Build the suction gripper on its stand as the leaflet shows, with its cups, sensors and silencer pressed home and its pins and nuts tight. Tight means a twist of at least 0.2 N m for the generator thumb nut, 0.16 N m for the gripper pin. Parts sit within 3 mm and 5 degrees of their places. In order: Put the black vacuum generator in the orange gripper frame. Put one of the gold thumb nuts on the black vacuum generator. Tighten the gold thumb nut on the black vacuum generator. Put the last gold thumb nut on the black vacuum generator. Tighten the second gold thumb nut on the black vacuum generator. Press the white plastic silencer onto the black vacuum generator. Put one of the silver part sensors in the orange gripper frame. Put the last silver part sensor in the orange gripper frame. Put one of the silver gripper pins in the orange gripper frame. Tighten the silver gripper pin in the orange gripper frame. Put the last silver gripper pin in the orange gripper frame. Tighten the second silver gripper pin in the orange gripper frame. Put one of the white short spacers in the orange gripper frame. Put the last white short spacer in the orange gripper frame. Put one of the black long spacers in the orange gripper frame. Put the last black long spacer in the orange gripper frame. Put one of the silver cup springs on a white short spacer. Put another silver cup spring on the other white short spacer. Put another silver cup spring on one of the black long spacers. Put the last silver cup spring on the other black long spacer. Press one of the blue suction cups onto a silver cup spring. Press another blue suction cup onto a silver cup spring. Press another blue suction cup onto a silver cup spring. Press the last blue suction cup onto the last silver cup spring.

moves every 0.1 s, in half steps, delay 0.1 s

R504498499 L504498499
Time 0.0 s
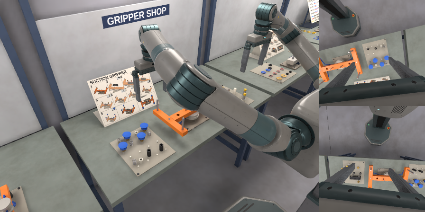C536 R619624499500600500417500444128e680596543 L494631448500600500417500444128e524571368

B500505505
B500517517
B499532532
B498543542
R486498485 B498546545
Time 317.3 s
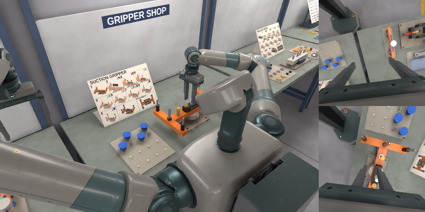C536 R538671492501600500428501569038e617621499 L385631391500600500418500443128e416571312

R380500444500478502500e372486510
R380498444500478502503e369486503
R380496446500478502500
R381494448500478502494
R385498449500478502500
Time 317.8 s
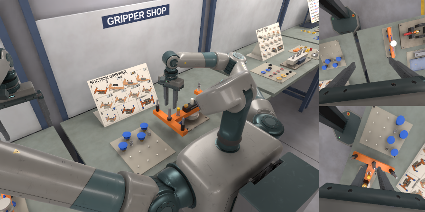C536 R513672481501600500418501557041e594618500 L385631391500600500418500443128e416571312

R387502449500480502500
R389510448500480502500
R389518448502480502500
R393532448502478502500
R399546451500478502500
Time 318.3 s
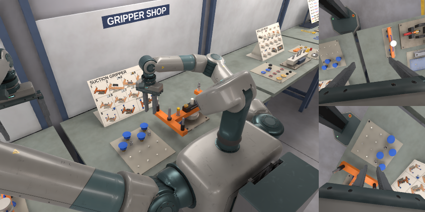C536 R484674469501600500409501542035e562619494 L385631391500600500418500443128e416571312

R406564455500478502500e405534463
R416578461500478502500
R433594468502478502500
R447602476502478502500
R466600486502480502500
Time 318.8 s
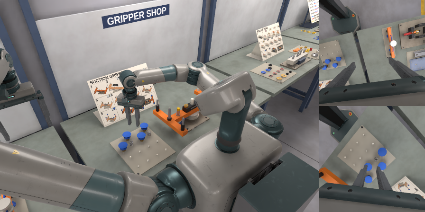C536 R465690460501600500403501526035e544629486 L385631391500600500418500443128e416571312

R481588493500480502500
R492570497500478502500
R501550496500480502500
R502526498502486502500
R504510499
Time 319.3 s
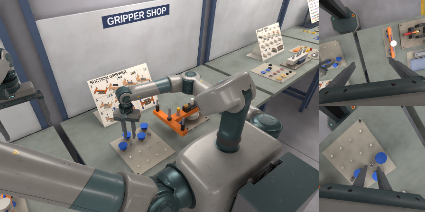C536 R461706459501600499401501511035e541637485 L385631391500600500418500443128e416571312

hold
hold
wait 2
R504498501
R506498501
hold
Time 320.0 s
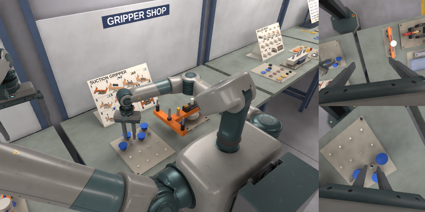C536 R461708459500600500400500508035e542638485 L385631391500600500418500443128e416571312

hold
hold
R502512500
R502526502
R500542500
R500546498
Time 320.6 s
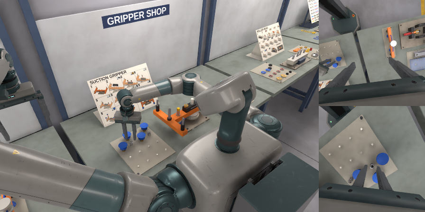C536 R461710459500600500400500508035e542639486 L385631391500600500418500443128e416571312

R503542496
R504532499
R504518501
hold
hold
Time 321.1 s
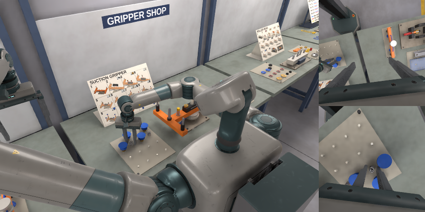C536 R461718459500600500400500508035e542644485 L385631391500600500418500443128e416571312

hold
R502498498500500500465
hold
hold
hold
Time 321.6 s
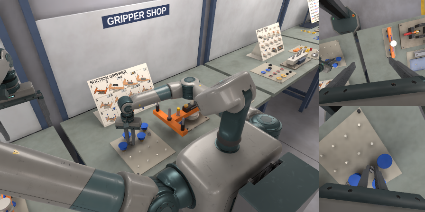C536 R461719459500600500400500508019e542645485 L385631391500600500418500443128e416571312

R504490501
R504478501
R506456503
R507434505
R512412512
R520394524
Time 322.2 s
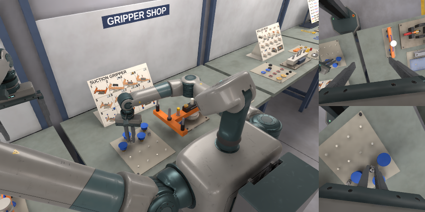C536 R461711460500600500400500508019e543638486 L385631391500600500418500443128e416571312

R530390538
R543396552
R552408562
R560416574
R564424576
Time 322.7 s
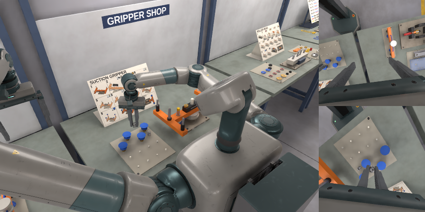C536 R468690468500600500400500508019e551628490 L385631391500600500418500443128e416571312

R565430579
R565436581
R565440589
R569448594
R570456596
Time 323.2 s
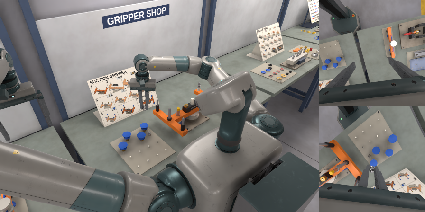C536 R482675486500600500400500508019e566621495 L385631391500600500418500443128e416572312

R567470589e556486514
R563486580
R550502562
R534518539
R517520517
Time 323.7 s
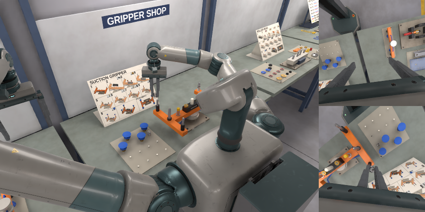C536 R496669505500600500400500508019e579618499 L385631391500600500418500443128e416571311

hold
hold
hold
R502502498
R504508499
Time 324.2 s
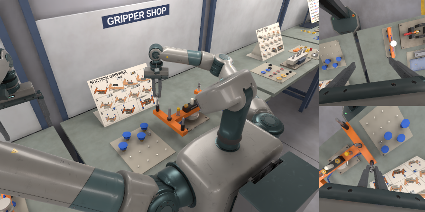C536 R497672508500600500400500508019e581620499 L385631391500600500418500443128e416571311

R504512499
R504514499
R502516498
R502516498
R504512501
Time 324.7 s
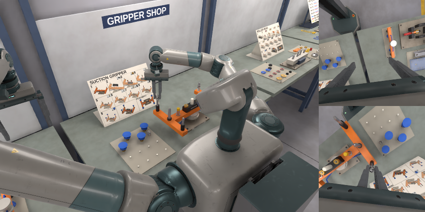C536 R497675507500600500400500508019e581622499 L385631391500600500418500443128e416571311

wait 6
R504500499
hold
hold
hold
R502512500
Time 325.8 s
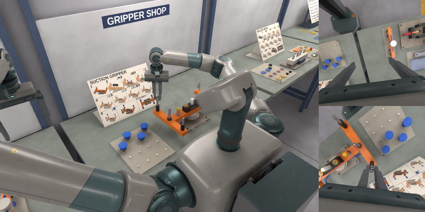C536 R498677507500600500400500508019e582623500 L385631391500600500418500443128e416571311

R502524500
R502534500
R502536498
R500530498
R502524498
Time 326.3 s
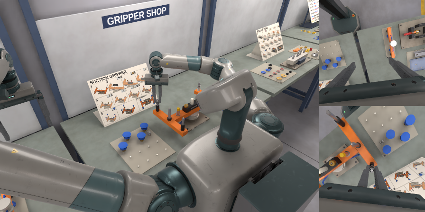C536 R497683507501600500400501508019e582625500 L385631391500600500418500443128e416571311

R502512498
R502504500500500500525
hold
hold
hold
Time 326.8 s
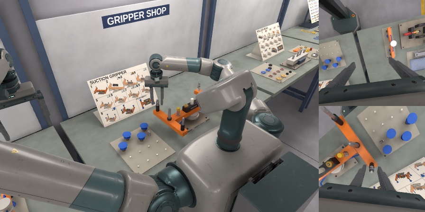C536 R497686508501600500400501508044e581627500 L385631391500600500418500443128e416571311

R504494499
R504474499
R502450498
R501424492500498502503
R497414481500496500496
R484440450500496500500
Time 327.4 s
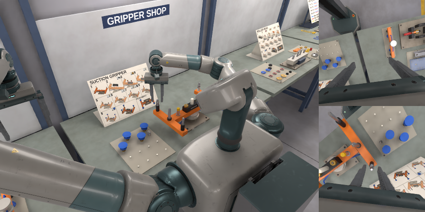C536 R497676507500600500400500508047e581622499 L385631391500600500418500443128e416571311

R470480417500496500491
R463524400500496500500
R463552398500496500500e457520492
R468576407498496500500
R474592420498496500496
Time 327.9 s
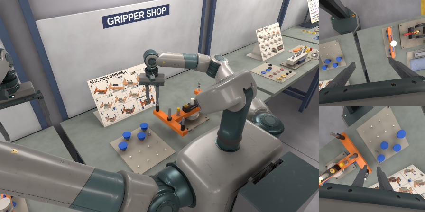C536 R490677489500600501400500505038e573623498 L385631391500600500418500443128e416571312

R480606442
R486612463500496502500
R492606478500496502500
R496590489500496502500
R497568493500496502500
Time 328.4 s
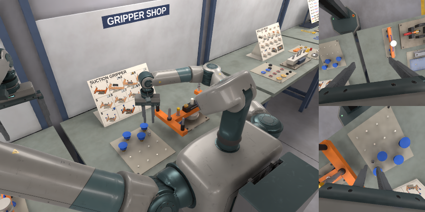C536 R486698479501600500400501502034e568633497 L385631391500600500418500443128e416571312

R500548498500496500500
R500526498
R502510500
hold
hold
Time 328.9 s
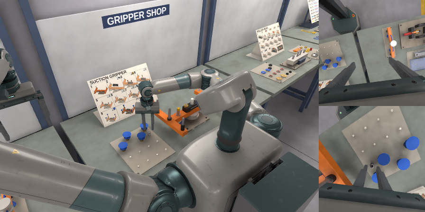C536 R485709478501600500400501500034e568640497 L385631391500600500418500443128e416571311

R502512498
R502526498
R502538498
R504542499
R504536499
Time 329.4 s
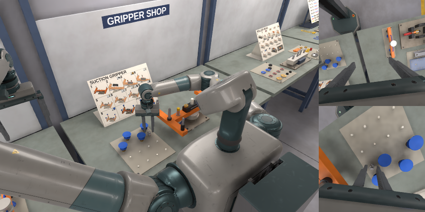C536 R485715478501600500400501500034e567643497 L385631391500600500418500443128e416571312

R504528499
R502514500
R502506500
hold
hold
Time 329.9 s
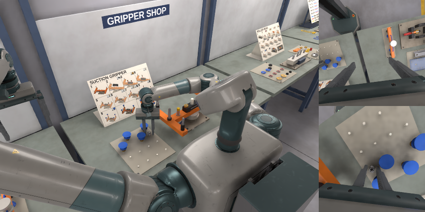C536 R485719478501600500400501500034e568645497 L385631391500600500418500443128e416571312

R504498501500500502466
hold
hold
R502498498
R502492498
R503478496
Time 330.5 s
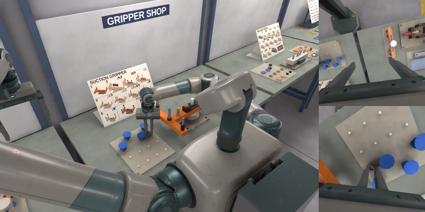C536 R485719478500600500400500500019e568646497 L385631391500600500418500443128e416571312

R505456497
R513434498
R525414494
R543402485
R561400478e543438512
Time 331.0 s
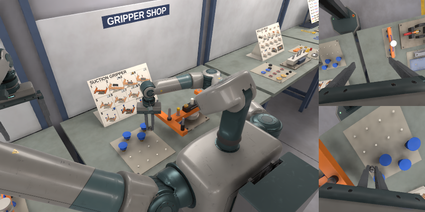C536 R488707478499600500400499500019e570640498 L385631391500600500418500443128e416571312

R578404473 Le499498508
R588410471
R592414472498500498500e568452508
R594414474
R594420474
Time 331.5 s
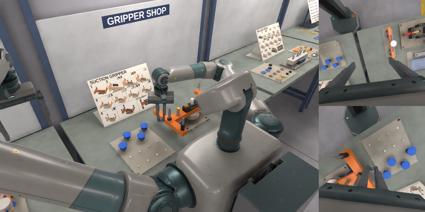C536 R505686472499600501400499500019e583628500 L385631391500600500418500443128e416571312

R596426474
R598428477
R595442478
R587466479
R568494482
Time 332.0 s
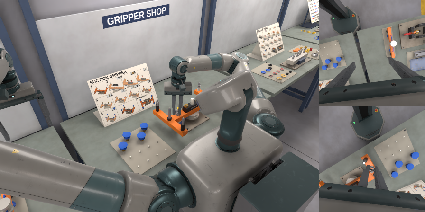C536 R525671467499600500400499500019e600618500 L385631391500600500418500443128e416571312

R541516489
R517522495
R506516499
R502506498
hold
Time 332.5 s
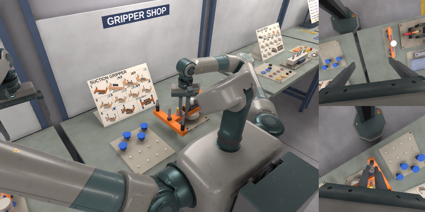C536 R532673465500600500400500500019e607620500 L385631391500600500418500443128e416571312

hold
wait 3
R500498498
hold
hold
hold
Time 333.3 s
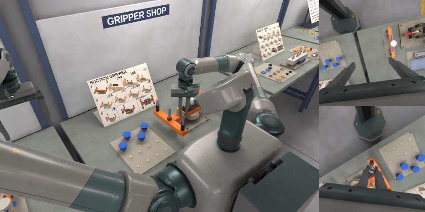C536 R532673465500600500400500500019e607620500 L385631391500600500418500443128e416571312

R502500498
R504502499
R504504499
R505508497e502500500
R504512499
R502516498
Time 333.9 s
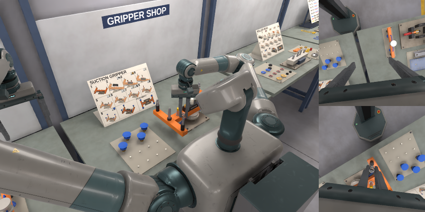C536 R532675464500600500400500500019e607620500 L385631391500600500418500443128e416571312

hold
R502506498
hold
hold
hold
R500512498
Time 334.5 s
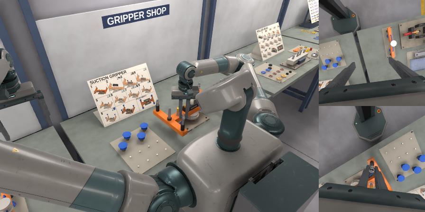C536 R532677465500600500400500500019e608621500 L385631391500600500418500443128e416571312

R500526498
R500538498
R500540498
R503532496
R503522496
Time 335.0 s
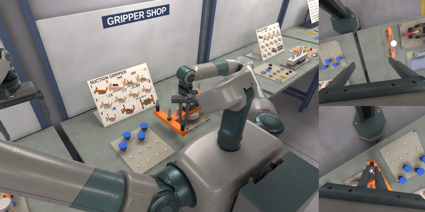C536 R532683465500600499400500500019e608625501 L385631391500600500418500443128e416571312

R502512498
R502506498500500500525
hold
R502498498
hold
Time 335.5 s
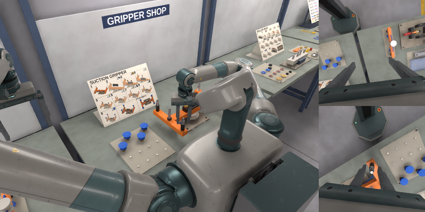C536 R532686464500600500400500500044e608627501 L385631391500600500418500443128e416571312

R502494498
R502476498
R500452500500500500504
R496424501e493454495
R483410505500500500503e483444493
R452424520
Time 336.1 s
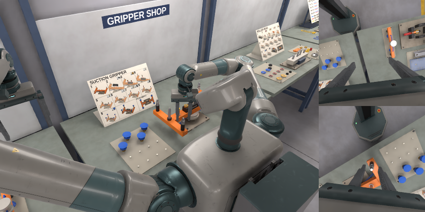C536 R531676465500600500400500500051e607620500 L385631391500600500418500443128e416571312

R421452535500500500503
R398490549
R391516554500500500503
R387530553
R385532551502500502504e404516491
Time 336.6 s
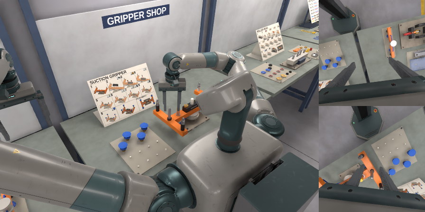C536 R514670472501600499400501500057e593618500 L385631391500600500418500443128e416571312

R386532549
R388538549504500503503
R398556549
R411578545
R431598534
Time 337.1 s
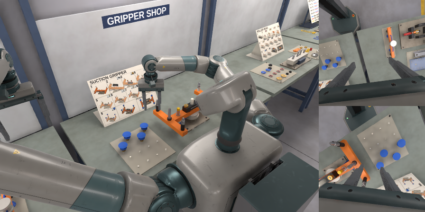C536 R489678484501600499400501500064e572622497 L385631391500600500418500443128e416571312

R451610522
R474612510
R489604502
R498580500
R500554500
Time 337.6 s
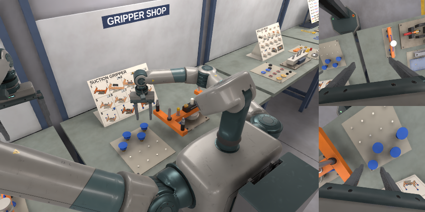C536 R478703488501600500400501500064e563637496 L385631391500600500418500443128e416571312

R502528500
hold
hold
hold
hold
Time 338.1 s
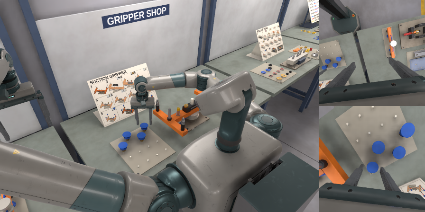C536 R478708489500600500400500500064e563639496 L385631391500600500418500443128e416571312

hold
R500508500
R496520499
R496532499
R496536499
R500532500
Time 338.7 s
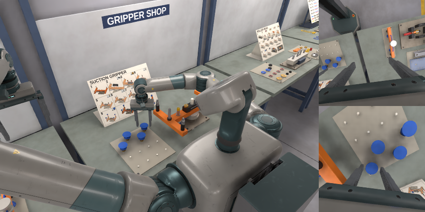C536 R477713489501600500400501500064e562642495 L385631391500600500418500443128e416571312

R502522498
R504512499
hold
hold
R502498498500500500460
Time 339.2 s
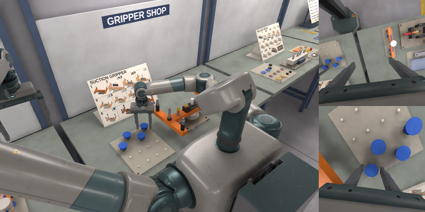C536 R477716489500600500400500500064e562644495 L385631391500600500418500443128e416571312

R502498498500500500460
R502498498500500500460
R502498500500500500490
R502496500500500500490
R502482498500500502490
R502464498
R502436498500502502500
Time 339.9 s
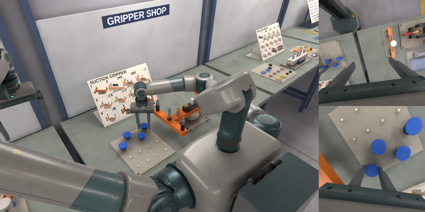C536 R477716489501600500400501500048e562644495 L385631391500600500418500443128e416571312

R504414501500506500500
R508392501500508500500
R512378502500510498500
R517372507500510500500
R524372514500510500500
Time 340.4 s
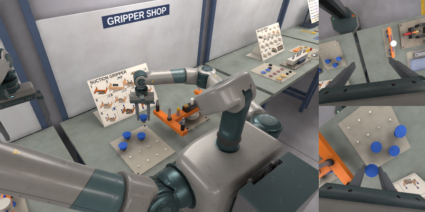C536 R478697489500600500400500504048e563633495 L385631391500600500418500443128e416571312

R532376526500508500500e520428500
R543382534498508500500
R559398547498508500500
R573416558500510500500
R587442570500510498500e572454509
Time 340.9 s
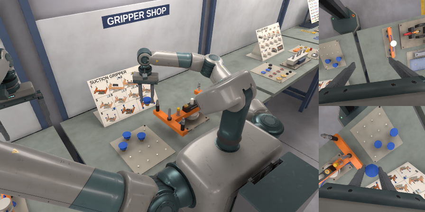C536 R485670495500600500401500511048e569618496 L385631391500600500418500443128e416571312

R596462578500510498500e580462508
R601482585500510500500e583482511
R605494586500510500500e585502511
R606500588500510500500
R606502588500508498500
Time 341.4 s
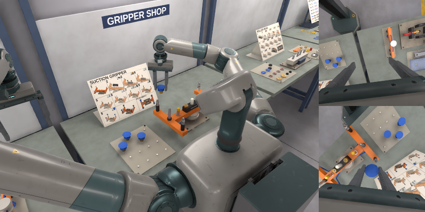C536 R505662512500600499402500519048e588612498 L385631391500600500418500443128e416571311

R604502588500508498500
R603502583502510498500
R603500581502510500500
R603498581502510500500
R603496581500510500500
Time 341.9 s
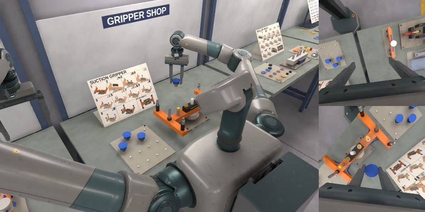C536 R530663533500600500404500526048e608615499 L385631391500600500418500443128e416571311

R602496579500510498500
R604500579500510498500
R604506579502508498500e535502496
R605516582502508500500
R600528577502510500500
